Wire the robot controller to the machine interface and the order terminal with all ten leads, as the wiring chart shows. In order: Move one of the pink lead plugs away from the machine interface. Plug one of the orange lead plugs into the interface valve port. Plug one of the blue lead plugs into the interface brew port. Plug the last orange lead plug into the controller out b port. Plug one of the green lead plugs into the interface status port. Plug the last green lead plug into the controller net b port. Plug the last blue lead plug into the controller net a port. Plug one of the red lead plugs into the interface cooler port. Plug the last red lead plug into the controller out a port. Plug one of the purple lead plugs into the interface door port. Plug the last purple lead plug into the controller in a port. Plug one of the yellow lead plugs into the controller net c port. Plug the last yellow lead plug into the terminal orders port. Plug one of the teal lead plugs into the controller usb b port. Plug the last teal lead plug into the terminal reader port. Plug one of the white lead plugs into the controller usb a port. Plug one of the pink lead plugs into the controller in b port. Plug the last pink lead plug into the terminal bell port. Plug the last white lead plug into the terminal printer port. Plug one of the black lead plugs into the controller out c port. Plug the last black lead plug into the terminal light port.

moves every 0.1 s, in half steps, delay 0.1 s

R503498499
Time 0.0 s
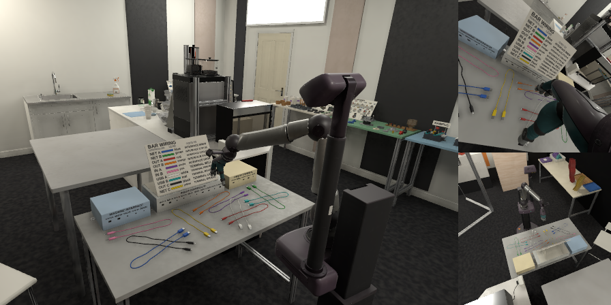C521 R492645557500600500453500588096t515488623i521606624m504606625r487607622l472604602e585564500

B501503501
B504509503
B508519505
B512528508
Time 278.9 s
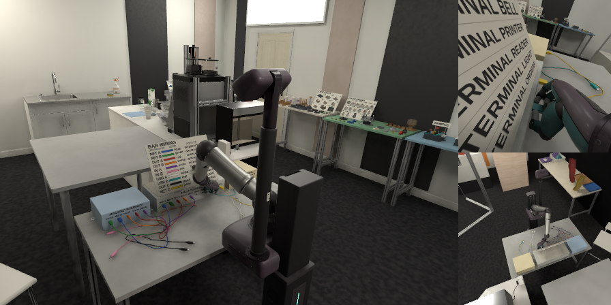C521 R476715656482591538582492556007t514532606i518563609m506545562r490543556l478542551e479611556

R517502482500490500500t500497500
R524502476500488500500i500502499
R523502475500488500500i500502499m500500501
R515502483t502500500i500501499m500499505r500499502l500500503
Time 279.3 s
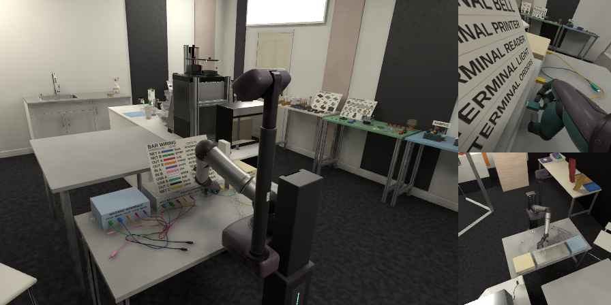C521 R478716652480591537578492562011t514529606i518566609m506545562r490543556l478542551e478609553

R509502491500496500500t503500500i500499499m500499506r500498506l501498505
R503500497m500500506r500498504l501497506
Rt502500500m500500506r500498506l500499503
Rm500499505r500499505l500500502
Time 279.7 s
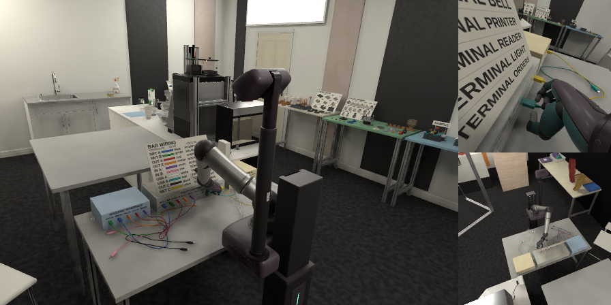C521 R479716651479591537577492563011t516529606i518566608m506544570r490541561l478540557e478609552

Rt501504500i500495500m500499505r500499505l500499503
Rl501499503
Ri500499500m500500501
Rt500502500
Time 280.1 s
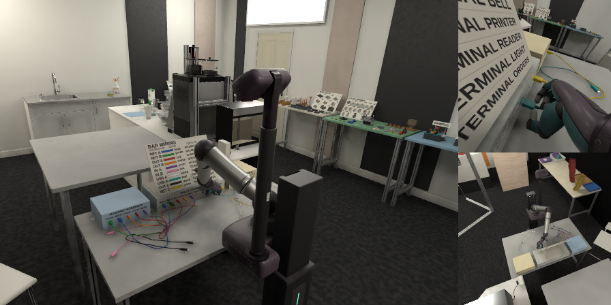C521 R479716651479591537577492563005t517533606i518563608m506543574r490540566l479539559e478609552

hold
Rt500502500
Rt500502500i500501500
Rt500502500
Rt500502500
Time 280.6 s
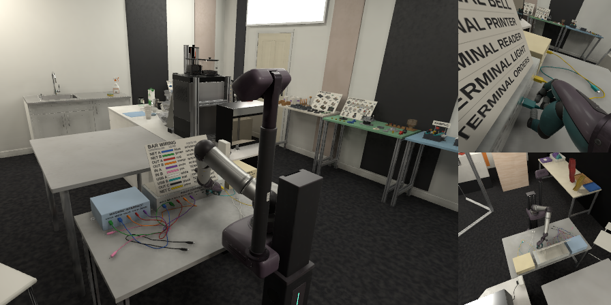C521 R479716651479591537577492563004t517535606i518565608m506543574r490540566l479539560e478609552

R501500503
R499500506t500497500i500499500
R497498507t501506496i501491496m500500498r500500498l500500499
R494498508t502513492i503484492m500500497r500500497l500500497
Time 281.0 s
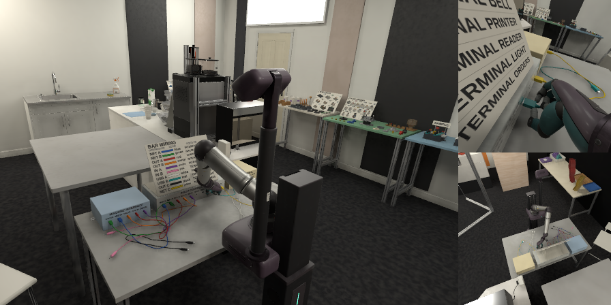C521 R479716652479591537577492563004t517535606i518565608m506543574r490540566l479539560e478609552

R495498506t502516490i503483490m500500497l501500497
R494498508t503517490m500500497r500500497
R492498507500498500500t504518489i501481488m500500497r500500497l501501497
Rt504522487i495480487m500500497
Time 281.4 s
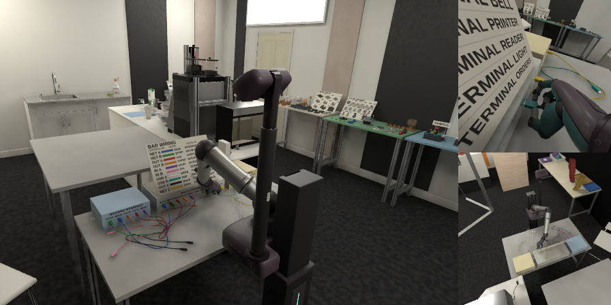C521 R479716653480591537578492562002t516535605i528562608m506543570r490540563l479539557e479609554

Rt505522486i495479486m500500497r500500497
Rt506522486i502478485m500500497r500500497l500500498
Rt506522485m500500497l500500498
hold
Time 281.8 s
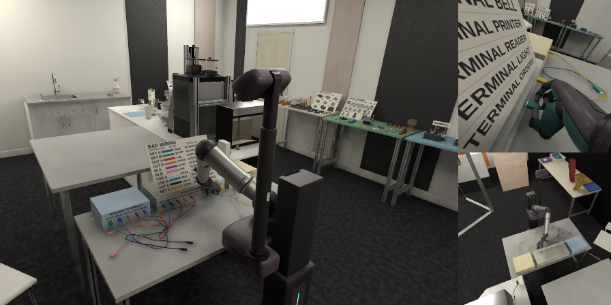C521 R478716653479591536577492563002t515536606i519563608m506543566r490540559l479540553e479609554

Rm500501498r500501498l500501498
hold
hold
Rm500501499r499501499l500501499
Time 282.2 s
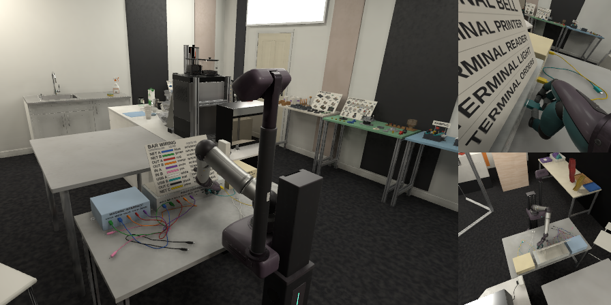C521 R477716653479591536577492563002t516536606i518562608m506544564r491541557l479541551e478609554

hold
hold
Rr500502499
hold
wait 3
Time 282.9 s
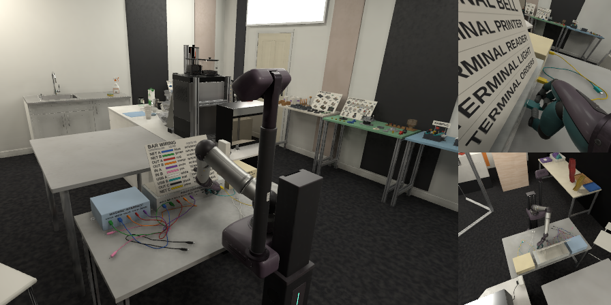C521 R477716653479591536577492563002t516537605i518561607m506545563r490543556l478542551e478609554

hold
hold
hold
Rt502517490i503483491
Rt501506497i501494497
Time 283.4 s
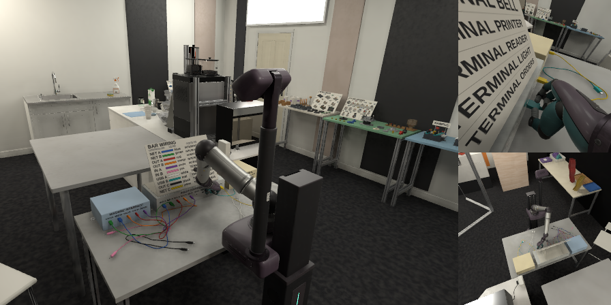C521 R477716653479591536577492563001t516537605i518561607m506545563r490543556l478542551e478609554

Rt500499500i500501500
Rt500496502i499503500
Rt500496500i499503499
Ri499501500
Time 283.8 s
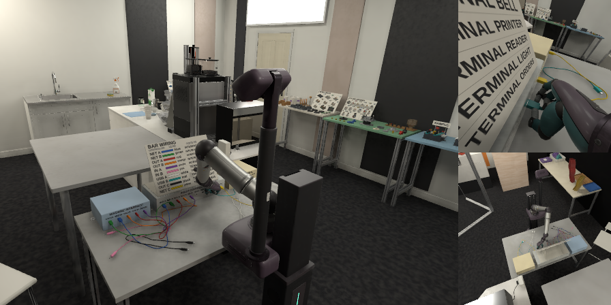C521 R477716653479591536577492563005t516534606i518564607m506545563r490543556l478542551e479609554

Rt500499499
hold
R505498498
R512494488
R522486477
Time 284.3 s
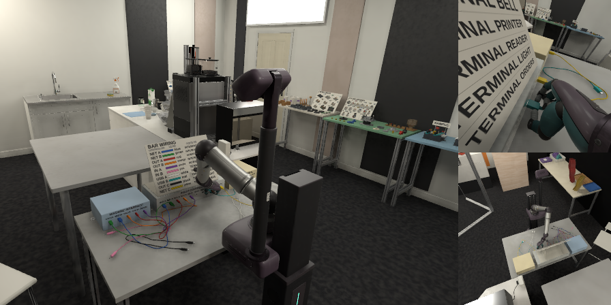C521 R478716653479591536577492563007t516533605i518565607m506545563r490543556l478542551e478609553

R531464466500490500500
R538448465499478502500
R544446472501460503500t501497501m500499505r500498504l500498504
R548458482498444504500m500500506r500499503l500499503e465512446
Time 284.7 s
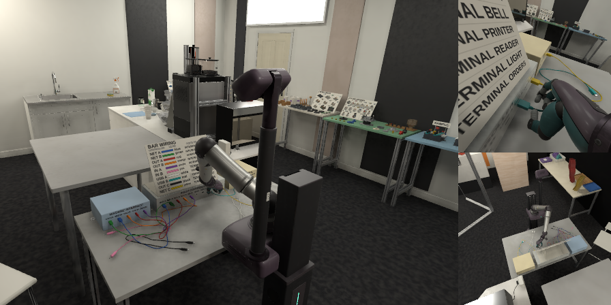C521 R483710648476591535571492570007t516533605i518565607m506545563r490543556l478542551e479602546

R547470489498432504500t501497501m500500506r500498507l501498506e449552463
R545474492498428504500m500500506r500499504l501499503e459562494
R543476493500428504500m500499505l500500502
R542478495500428504500m500499504r500500502l500500502
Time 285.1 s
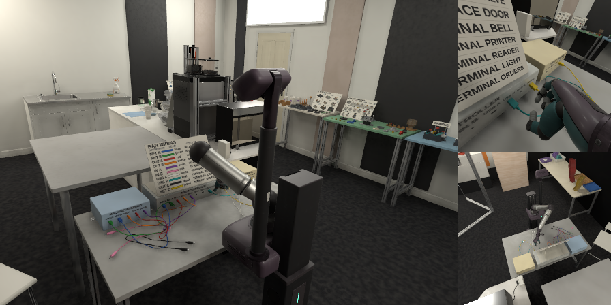C521 R490704645463591521538494592010t517530606i518565607m506544571r490540562l479539556e472611543

R548482496498428504500r500500502l500499502
R554486498498426504500t500499500r500500502l501499503
R560486499498426504500r500500502
R566488500497426503500r500500502
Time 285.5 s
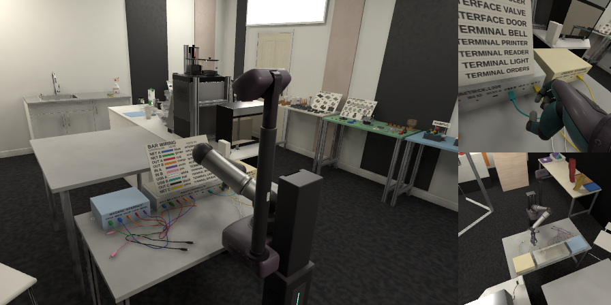C521 R498701644457590502494495600010t517529606i518565607m506543574r490540564l479539559e480613559

R577492500497428503500e587526613
R590496502497428503500e594536612
R606500505495428502500e607546611
R619502509495428502500e622552607
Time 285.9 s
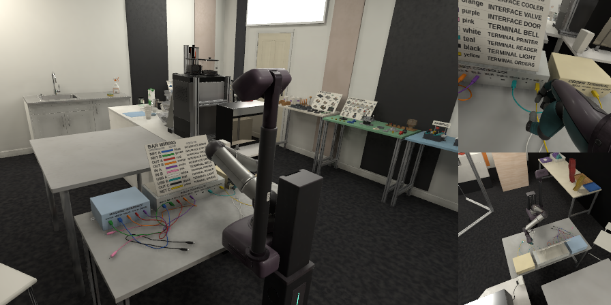C521 R512700643460590481452497588010t517529606i518565607m506543574r490540566l479539559e495618578

R632512515495430502500e633560599
R638522520495432502500e656550587
R637536519495438502500e672538571
R630546518497446501500e670538552
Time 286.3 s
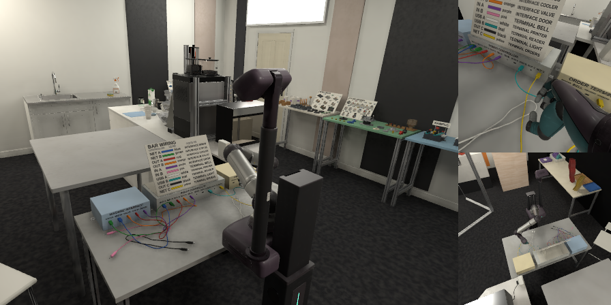C521 R535703645472589463419500559010t517529606i518565607m506543574r490540566l479539559e521627595

R610554514500460500500
R588556510502470501500
R560550504500482500500
R541538501500490500500
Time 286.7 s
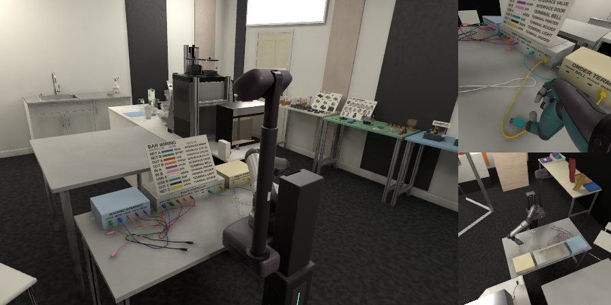C521 R555713648482588456407499537010t517529606i518565607m506543574r490540566l479539559e542637600

R521522498
hold
hold
hold
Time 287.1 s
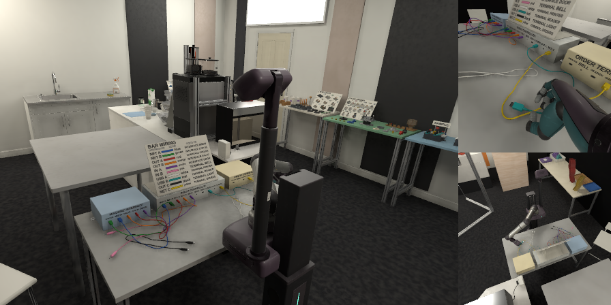C521 R559717648483588456406500535010t517529606i518565607m506543574r490540566l479539559e545640601

hold
hold
hold
R497496497
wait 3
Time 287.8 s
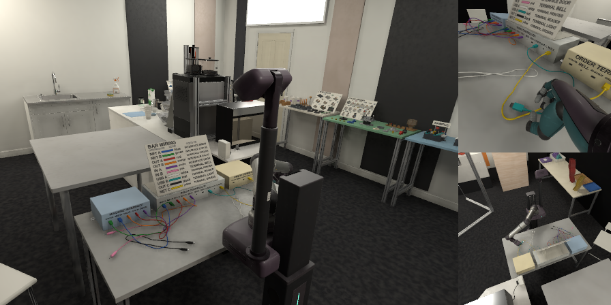C521 R559717648483588456406500535010t517529606i518565607m506543574r490540566l479539559e545640601

R494500484t500497500i500503500
R487502470501498498500e480470495
R477508454501496498500e467466496
R473514448e460472495
R481528456500496500500
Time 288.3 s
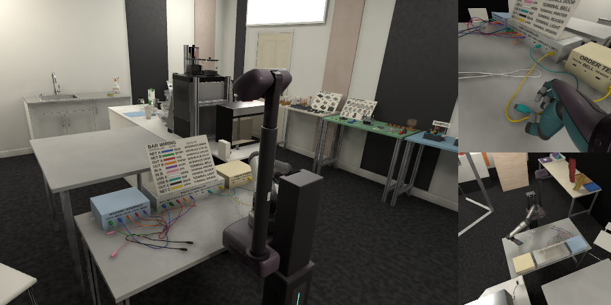C521 R556718643484588456406500533015t517526606i518568608m506544574r490540566l479539559e539635600

R491538472
R498538486
R499528493
R499514497
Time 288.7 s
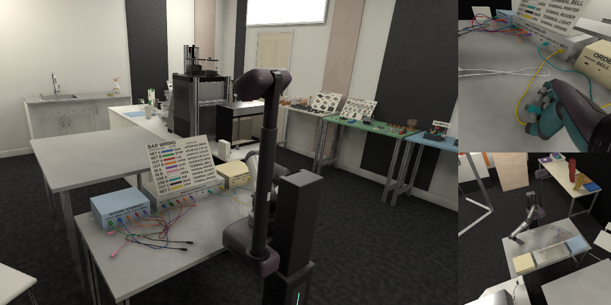C521 R554724638485588455405500532015t517526606i518568608m506544574r490540566l479539559e538637600

hold
hold
hold
R498502499507500499500t500505500i500495500
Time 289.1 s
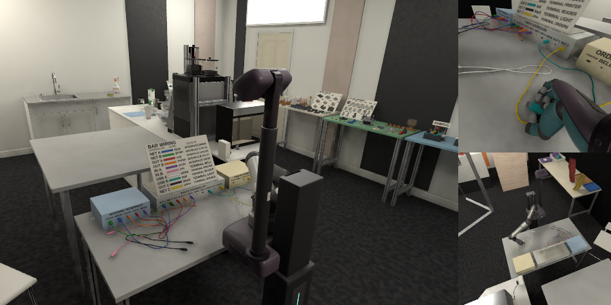C521 R554725638485588456405500532015t517526606i518568608m506544574r490540566l479539559e538637600

R498504499513500495500
R496504498513500495500i500495500
Ri501495500
R499502497t500499500i501495500
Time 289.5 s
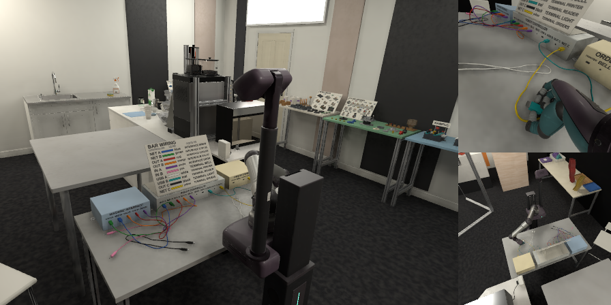C521 R554726639487591461405500532009t518529606i518563608m506543573r490540566l479539559e536635599

Rt500497500i501495500
Ri500495500
Ri500495500
Rt499500500i500500499
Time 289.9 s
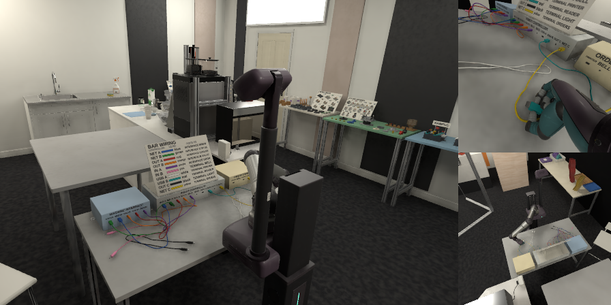C521 R554726639487591462405500532008t518528606i518557608m506543573r490540566l479539559e536635599

Rt500506498i501495497m500500499r500500499l500500499
Rt501512496i502491494m500500497r500500497l500500498
Rt501515494i503487492m500500497l501500497
R499498497t501514493i503486492m500500497r500500497
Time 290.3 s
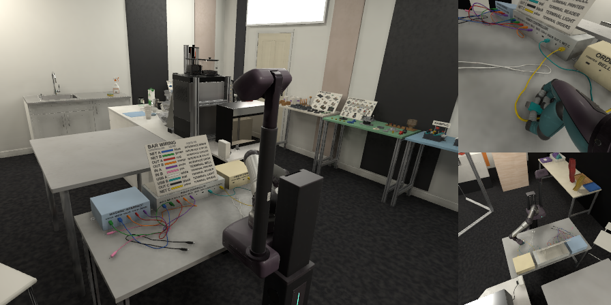C521 R554726639487591462405500532004t519531606i519556607m506544572r490540564l479539558e536635599

R499492497t501514493m500500497r500500497l501501497
R499484497i503485492m500500497r500500497
R499478497t500510495i503488494m500500497r500500497l500500498
R499472497t499506497i501491497m500500497r500500497l500500498
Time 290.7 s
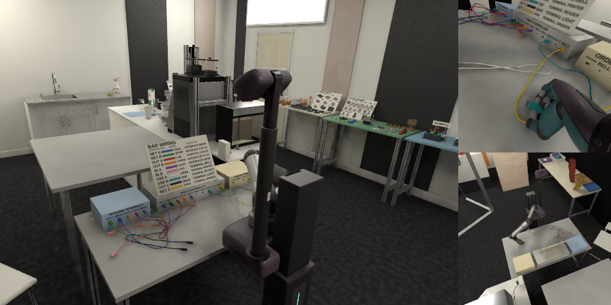C521 R554724639487591462405500532003t519532607i518557608m506544568r490540561l479540555e536633599

R499470497i502491496m500500497l500500498e490490498
R499472497m500500497r500501497l500501498e492492498
R498478499m500501498
hold
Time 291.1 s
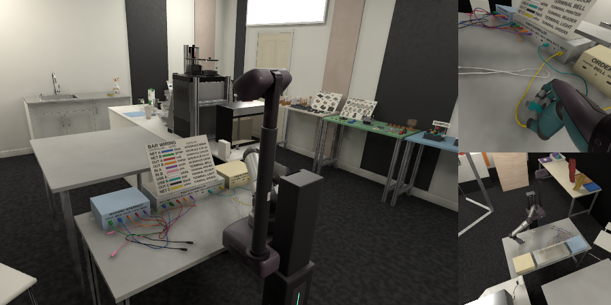C521 R554720639487591462405500532003t518532607i519558609m506544564r490541558l479540552e534631598

Rm500501499r499501499l500501499
hold
R501498498
Rt501506496r500502499l500501499
hold
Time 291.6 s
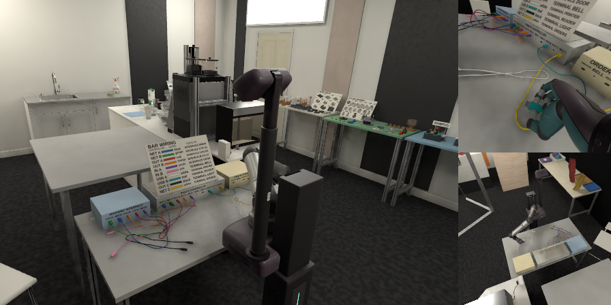C521 R554719639487591462405500532004t518532607i519558609m506545563r490542556l478541551e534631598

R500496500497510501500
R499494502497522501500
R501492507495538502500
R500492513494548504500
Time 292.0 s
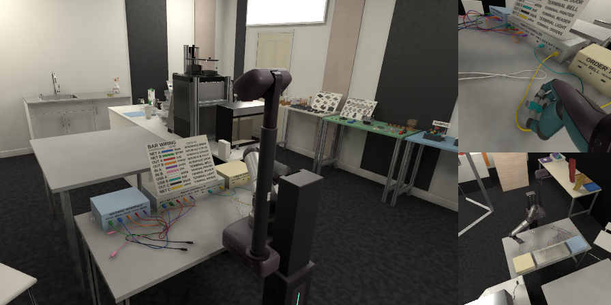C521 R554718640482591462410500543004t519532607i519558609m506545563r490543556l478542550e535629598

R502492519491560505500e501478494
R501488522490568507500e496476494
R500486524490572507500e489470490
R498486523492574507500i501489494e485468489
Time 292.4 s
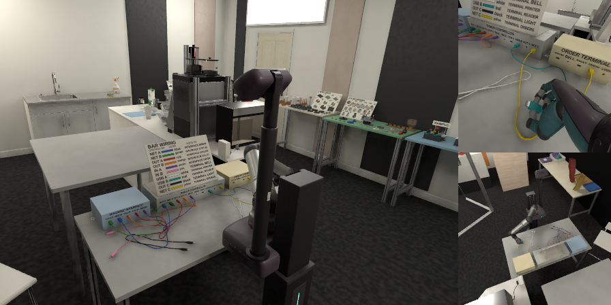C521 R553716644464587467433501575004t519532607i519558609m506545563r490543556l478542550e535625597

R498486523494574508500
R497486525494574508500
R497486530496574509500t500508495i502488493
R496486533496574509500t500506496i502490494e467464480
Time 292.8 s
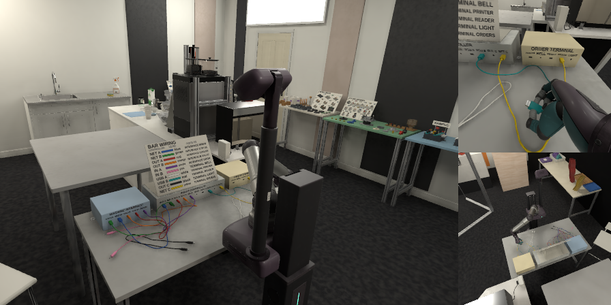C521 R552714650448584484474502596004t519532607i518558609m506545563r490543556l478542550e532618594

R494486537498574508500t500508495i502488493e460464477
R490484541498574508500t501509495i503487493e452468475
R488484550501574507500t501511494i503486492
R488484559500574504500t501512493i504485491
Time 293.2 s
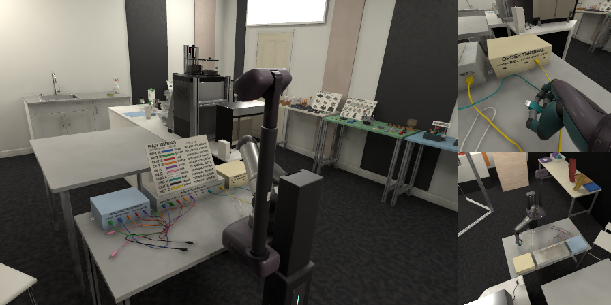C521 R550712659441581509519503598004t519532607i518557609m506545563r490543556l478542550e524612590

R484482578501574503500t501514492i504484490
R475480596499572502500t500514492
R469480605497568497500
R466484603494562495500
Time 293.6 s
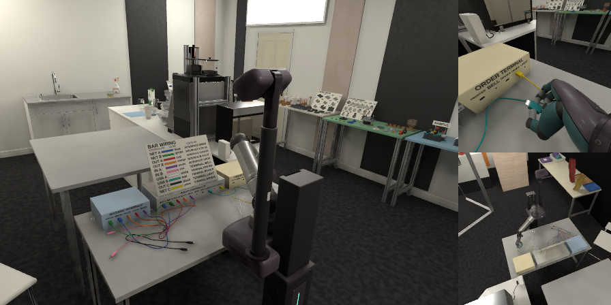C521 R547709676450580532560505580004t519532607i518557609m506545563r490543556l478542550e515609585

R468490584491548491500e514488498
R477498560492528490500e528492506
R485502542494512489500e509510509
R488508530493504490500t500512493i503485491e467540509
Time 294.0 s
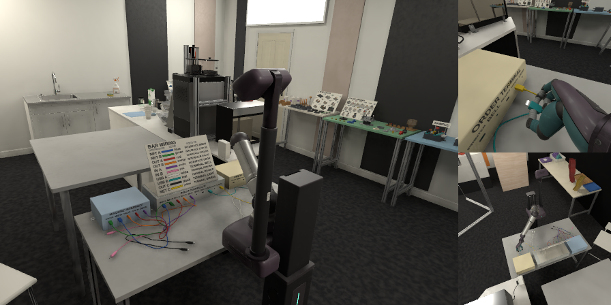C521 R543709688462584537576506565004t519532607i518557609m506545563r490543556l478542550e518608586

R485512522492502490500t499507496i502489494
R485516517491502491500t500505497i502491495
R483516517489502490500
R485520517487502490500
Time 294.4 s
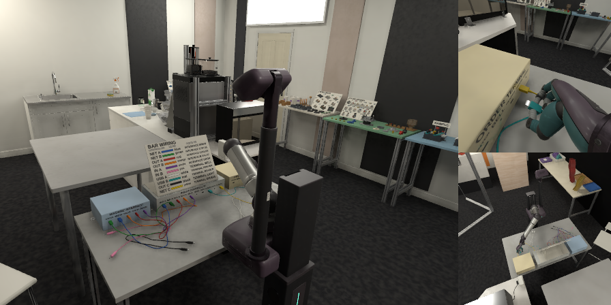C521 R540712692467588533577505564004t519532607i518558609m506545563r490543556l478542550e507620586

R485524517488500488500
R490518511491500491500
hold
hold
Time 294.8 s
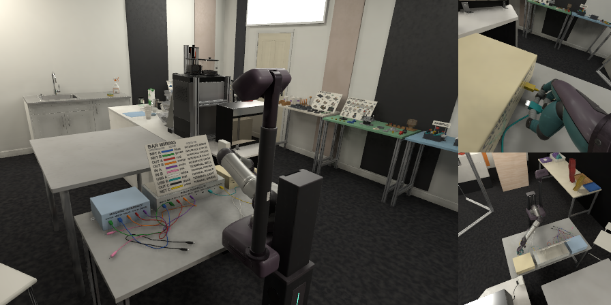C521 R538715694472592527577505564004t519532607i519558609m506545563r490543556l478542550e501630587

hold
hold
R499500502500500496500
R498498504496498489500
R495498506494498484500
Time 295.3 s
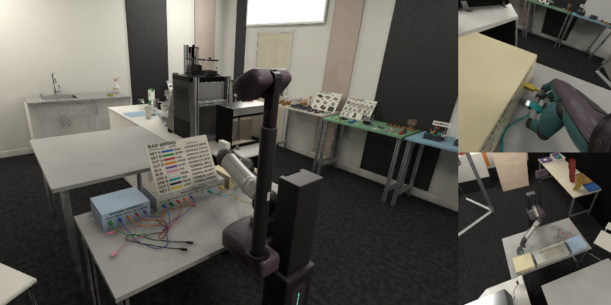C521 R538715695474593527577504563004t519532607i519558609m506545563r490543556l478542550e500632587

R495498506491498481500
R494500508492498479500
R496500509492498479500
R493498510493500481500
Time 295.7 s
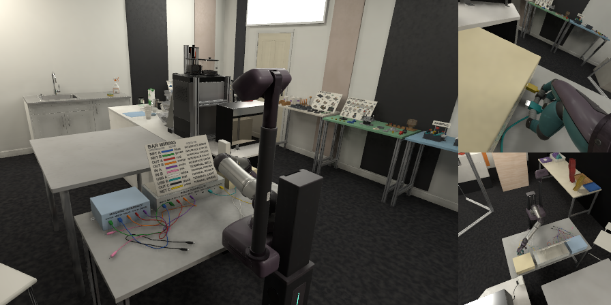C521 R538716696485596522576497565004t519532607i519558609m506545563r490543556l478542550e497640586

R492498512496500485500
R490498511498500490500
R491498509t499506497
R492500507
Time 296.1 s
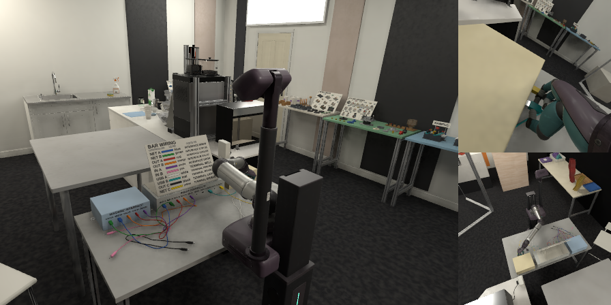C521 R536716698493598519576493565004t519532607i519557609m506545563r490543556l478542550e496645586

R495500506
R496500505
Rt500506496i501490494
Rt501508495i502488493
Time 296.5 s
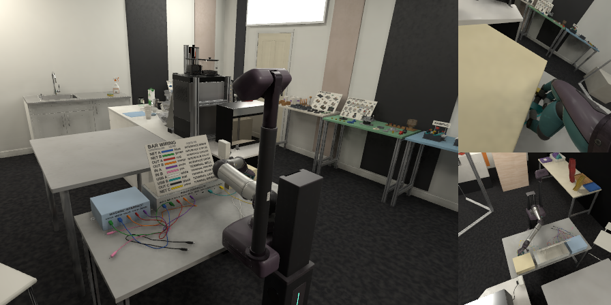C521 R536716699493598519576492565004t518532607i519558609m506545563r490543556l478542550e496646586

R497498501t501510494i503487492
Rt501511494i503486492
Rt502515491i504482488l500500501
Rt503522486i506476482r500500501
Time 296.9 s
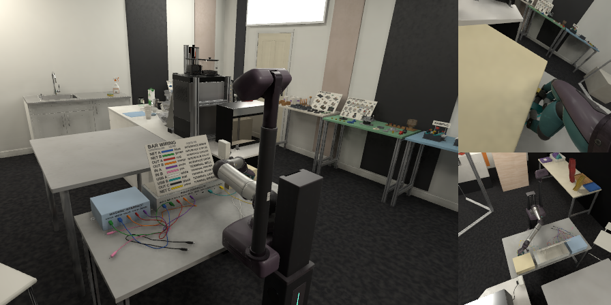C521 R536716699493598519576492565004t518532607i518557609m506545563r490543556l478542550e497646586

Rt503523484i506476481
R497498501t504525484i506475481
Rr500500499
R494498504499504502500
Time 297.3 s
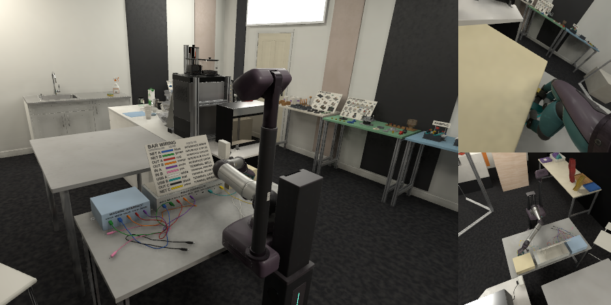C521 R536716699493598519576492565003t518533607i518557609m506545563r490543557l478542551e497646587

R491498505500510500500
R488496508500512500500
R486494511500512500500
R483494512
